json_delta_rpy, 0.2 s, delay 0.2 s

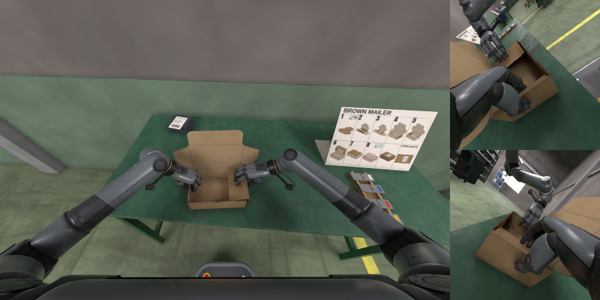R 451 -76 75, -2 46 -89, -3 89 46, 37, tips 17 14 123, 25 66 124, 6 68 124, -14 64 121. L 435 149 59, 0 0 -100, -1 100 0, 3, tips 17 -37 123, 24 -57 124, 6 -57 125, -14 -57 120. Base. Head 0 49. Camera 126 -1 667, 66 0 -75, 0 -100 0

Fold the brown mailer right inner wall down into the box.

{"right": {"position": {"x": 0.0, "y": 1.6, "z": -5.0}, "rotation": {"roll": -6.5, "pitch": 0.1, "yaw": 0.0}, "grip": 0.39, "thumb": {"thumb_x": 0.1, "thumb_y": -1.3, "thumb_z": 0.1}, "index": {"index_x": 0.0, "index_y": 1.1, "index_z": -0.2}}, "left": {"grip": 0.00}}
